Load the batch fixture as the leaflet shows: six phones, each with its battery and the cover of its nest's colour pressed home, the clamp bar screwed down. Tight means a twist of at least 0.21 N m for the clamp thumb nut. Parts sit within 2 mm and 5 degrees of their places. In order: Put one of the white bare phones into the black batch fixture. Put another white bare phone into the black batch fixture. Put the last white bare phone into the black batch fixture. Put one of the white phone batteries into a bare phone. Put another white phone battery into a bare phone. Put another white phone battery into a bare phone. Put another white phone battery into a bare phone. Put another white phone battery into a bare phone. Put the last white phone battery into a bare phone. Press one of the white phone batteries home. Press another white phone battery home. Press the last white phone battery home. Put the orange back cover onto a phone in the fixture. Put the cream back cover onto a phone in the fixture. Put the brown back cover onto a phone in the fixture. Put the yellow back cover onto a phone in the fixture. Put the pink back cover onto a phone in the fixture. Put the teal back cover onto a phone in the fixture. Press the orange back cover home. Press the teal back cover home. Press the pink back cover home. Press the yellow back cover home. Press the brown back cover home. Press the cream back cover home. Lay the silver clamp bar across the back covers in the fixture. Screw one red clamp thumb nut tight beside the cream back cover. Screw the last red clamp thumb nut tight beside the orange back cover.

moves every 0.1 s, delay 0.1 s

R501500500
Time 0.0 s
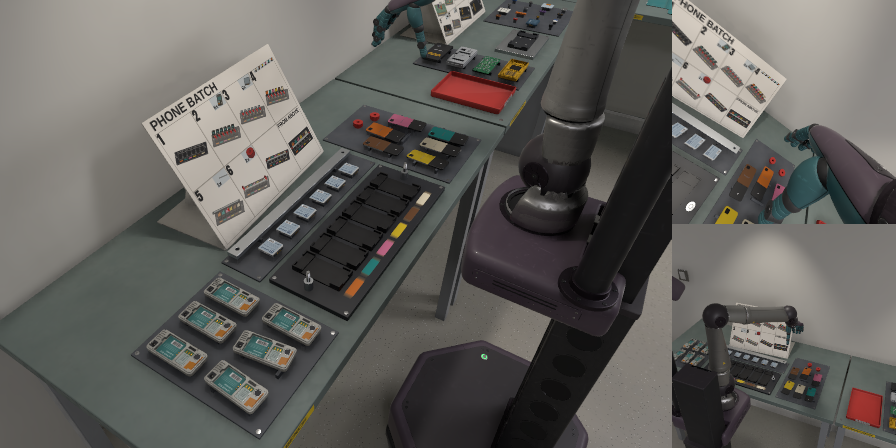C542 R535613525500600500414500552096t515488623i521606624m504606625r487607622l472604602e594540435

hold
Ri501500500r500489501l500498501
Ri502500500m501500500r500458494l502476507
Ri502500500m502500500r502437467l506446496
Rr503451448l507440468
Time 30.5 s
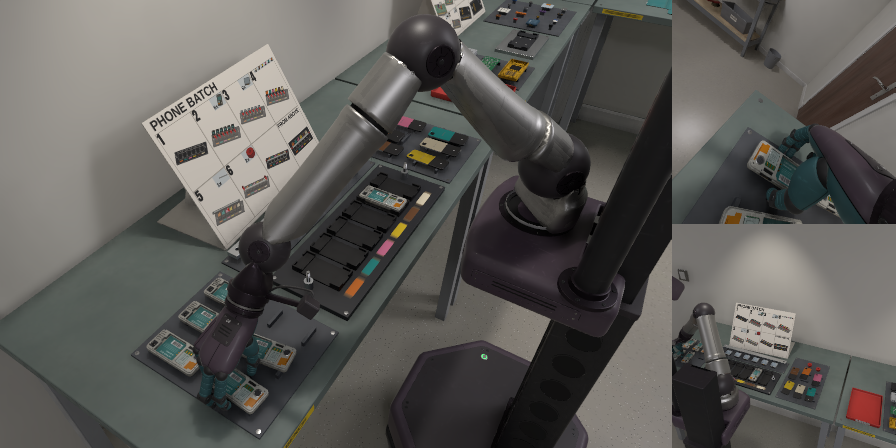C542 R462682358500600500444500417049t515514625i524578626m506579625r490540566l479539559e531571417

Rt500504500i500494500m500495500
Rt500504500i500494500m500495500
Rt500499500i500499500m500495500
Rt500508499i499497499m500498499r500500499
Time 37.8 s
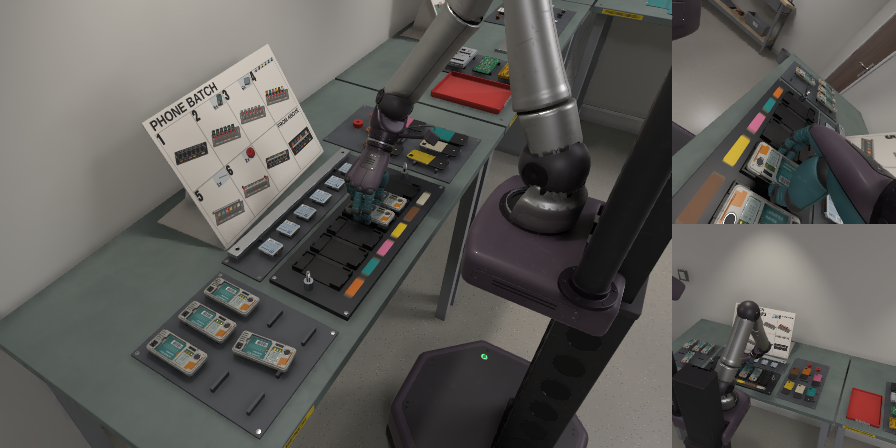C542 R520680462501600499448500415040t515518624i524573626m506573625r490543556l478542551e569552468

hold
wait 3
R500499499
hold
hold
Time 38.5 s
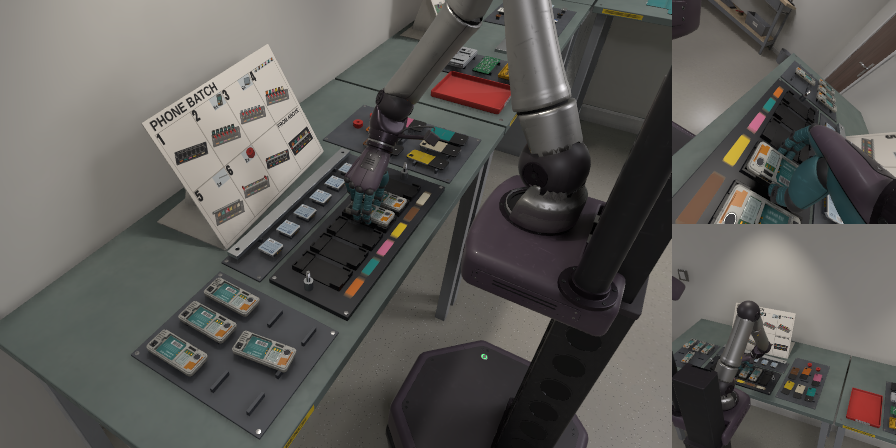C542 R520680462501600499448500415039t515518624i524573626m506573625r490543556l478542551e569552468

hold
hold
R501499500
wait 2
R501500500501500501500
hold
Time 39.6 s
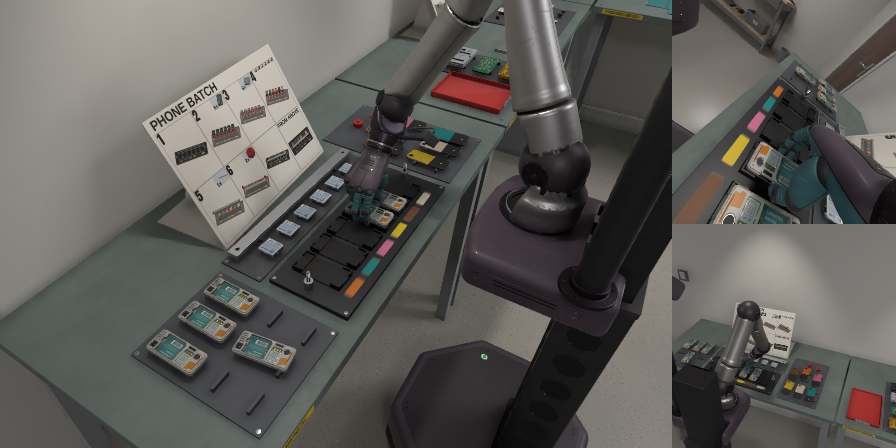C542 R519681462500600500448500415040t515518624i524573626m506573625r490543556l478542551e569552468

R501501499
hold
R501500500
hold
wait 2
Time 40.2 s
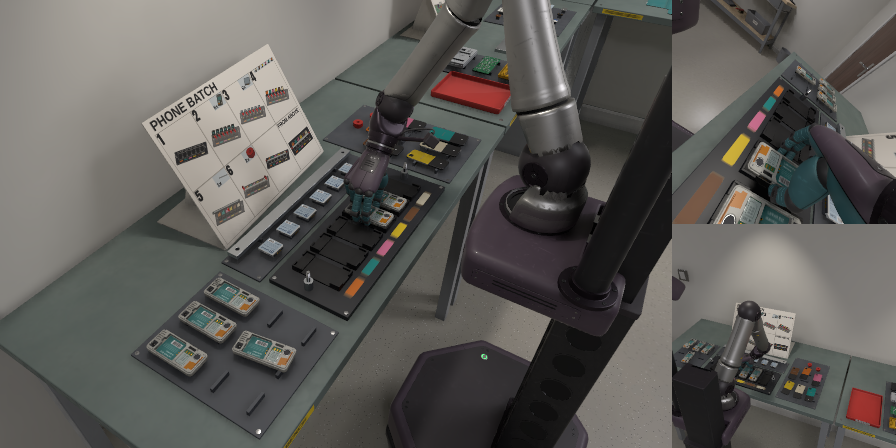C542 R519681462500600500448500415040t515518624i524572626m506573625r490543556l478542551e568553468

hold
R501500499
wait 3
Rt501511498i499494499m500495498
Rt500501500i500500501m500499500
Rt500498500i500502500m500502500
Rt500496500i500504500m500504500
Ri500504499m500504500
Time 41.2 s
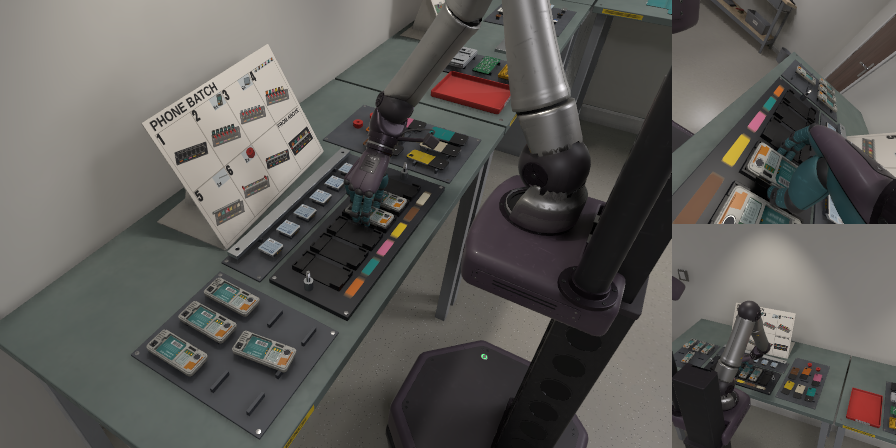C542 R519681462500600500448500415044t515515624i524574626m506574625r490543556l478542551e568553468

hold
Rt500501500i500503500m500502500r500500503l500498503
Ri500501500r500499504l500499503
Rr500497504l501498506
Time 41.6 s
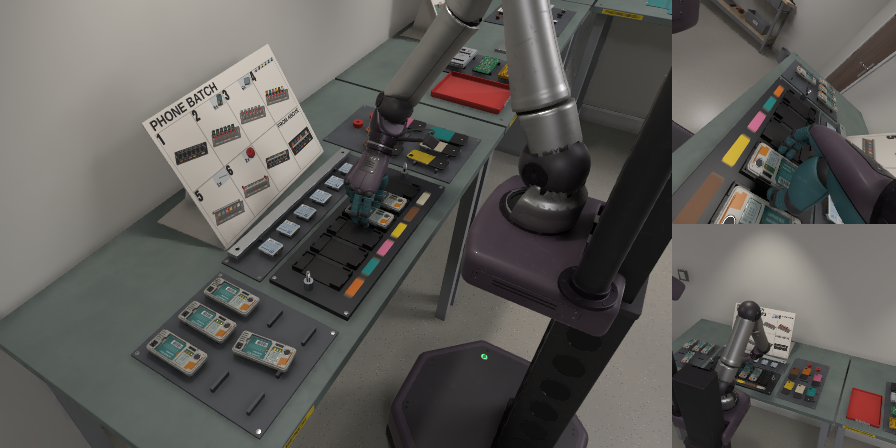C542 R519681462500600500448500415049t515514624i524578626m506578625r490542558l478541552e568553468

Rr500498505l501499503
Rt500501500r500500504l500500503
Rr500501503l500500502
Rr500500502
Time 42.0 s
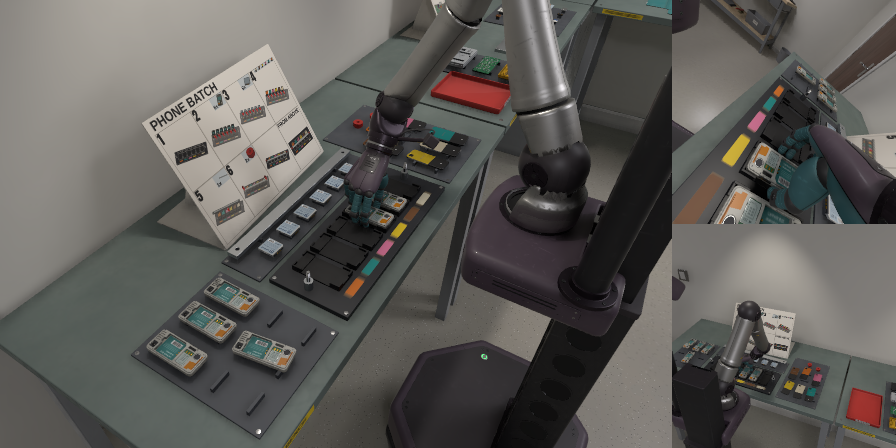C542 R519681462500600500448500415048t515515624i524578625m506578625r490540563l478540557e568553468

Rr500500502
Rl501500501
hold
Rl500499501
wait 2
R500495499
R500490499
R500481499
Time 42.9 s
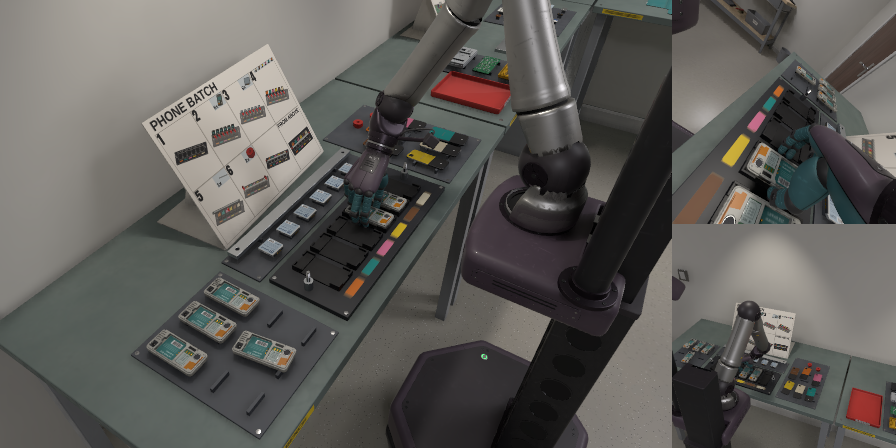C542 R519681462500600500448500415048t515515624i524578625m506578625r490541565l478539559e568552468

R500474499
R499469497
R497468493
R492474485500499500500
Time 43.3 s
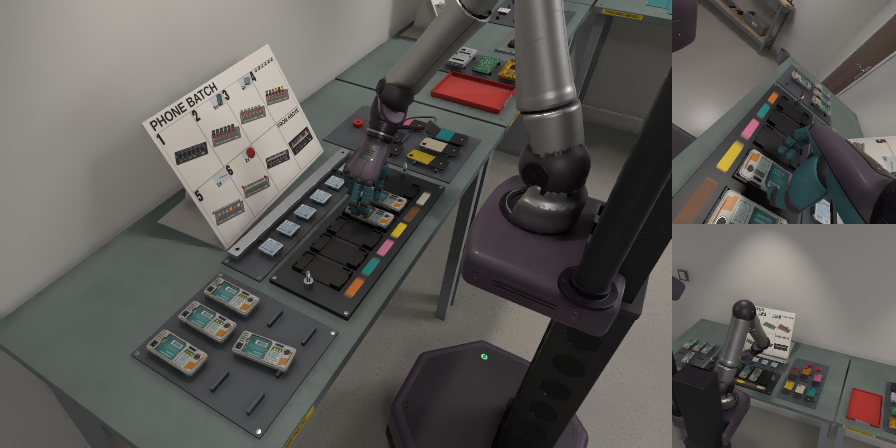C542 R519672461500600500448500415048t515515624i524578625m506578625r490541565l478539559e572549463

R487481476
R482489467499498500500
R479495460499498500500
R476498453500497500500
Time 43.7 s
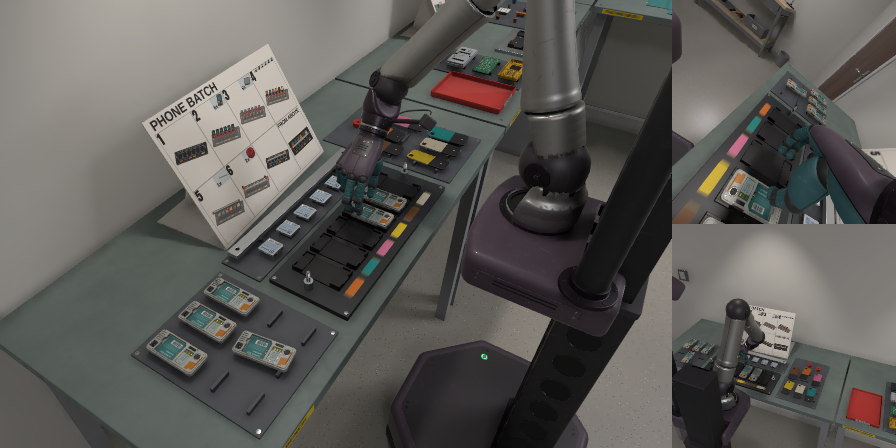C542 R514666453500600500449500414048t515515624i524578625m506578625r490541565l478539559e575546456

R473500448500497500500
R471500445500497501500
R470501444500497501500t500498500i500502500m500502500
R471499443500497501500
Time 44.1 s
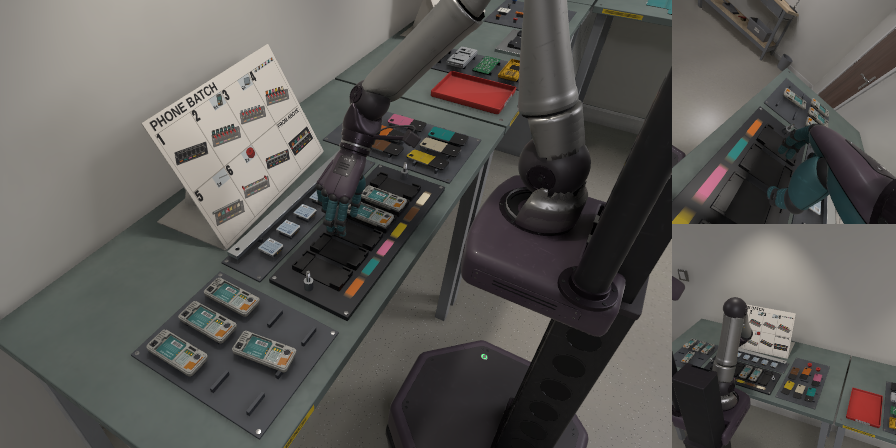C542 R505667437500600500452500412048t515515624i524578625m506579625r490541565l478539559e570547454

R471497443500497501500e478505486
R472497445500497501500
R473498447500497501500t500498500i500503500m500502500
R473499448500497500500
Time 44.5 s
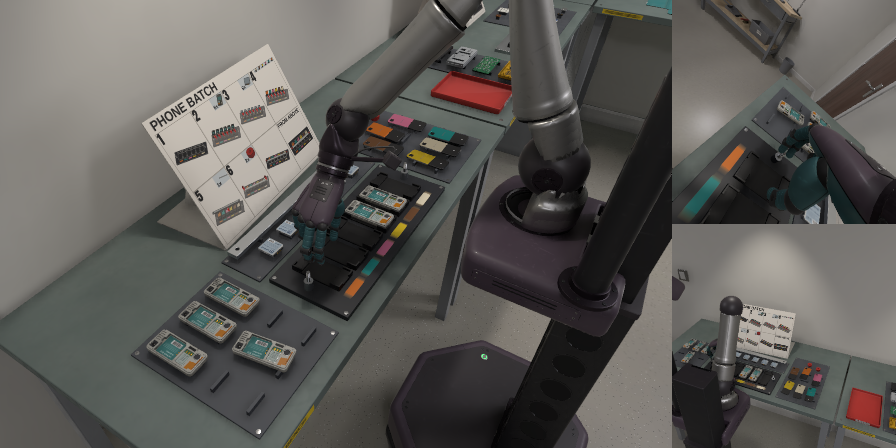C542 R495666418500600500455500411052t515513624i524580625m506580625r490541565l478539559e563548450

R472499447499497500500i500502500
R472499447499497501500
R473499448499497501500
R473499448500497501500
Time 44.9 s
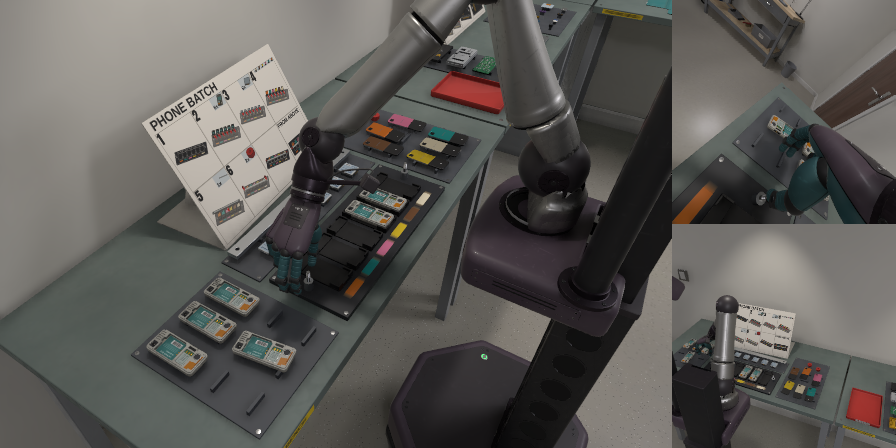C542 R485666401500600500458500409055t515512624i524582625m506582625r490541565l478539559e554552445

R474499448
R476500451500497500500
R479502457e479514474
R482507465500498501500
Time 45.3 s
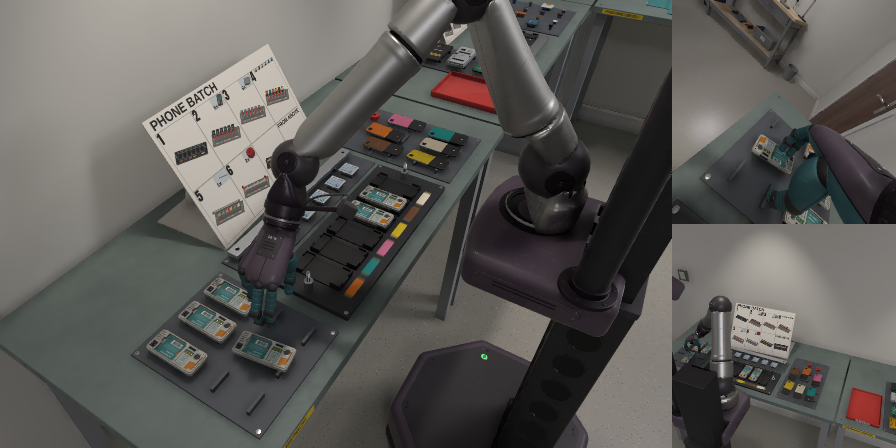C542 R477666384501600500461500408055t515512624i524582625m506582625r490541565l478539559e546556438

R486513472
R491522482500499501500
R495527490
R499529496
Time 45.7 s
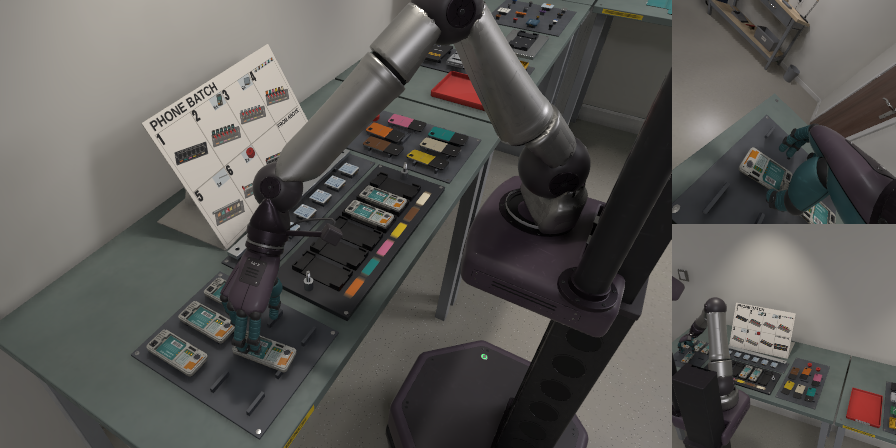C542 R472671375500600501462501407055t515512624i524582625m506582625r490541565l478539559e539561432

R501526498
R502521499
R502515500
R502509500
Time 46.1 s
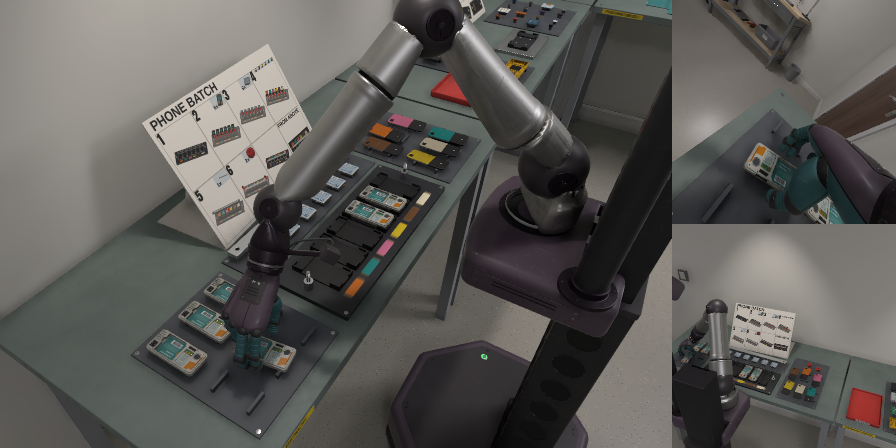C542 R471680374500600500463500407055t515512624i524582625m506582625r490541565l478539559e534566432

hold
hold
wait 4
R502498501
hold
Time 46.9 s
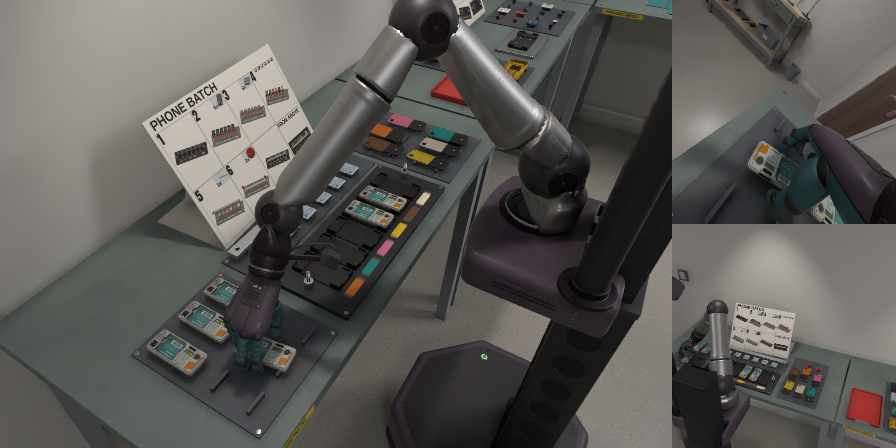C542 R472682374500600500463500407055t515512624i524582625m506582625r490541565l478539559e532568433

hold
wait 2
Rt500505500i500495500m500495500
hold
Rt500505500i500495500m500495500
